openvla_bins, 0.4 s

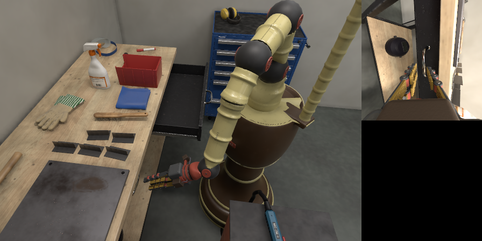R -128 263 997, -84 31 45, -53 -65 -54, 29. Camera 928, 0 -71 -70

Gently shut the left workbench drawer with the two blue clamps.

167 116 110 129 129 129 145
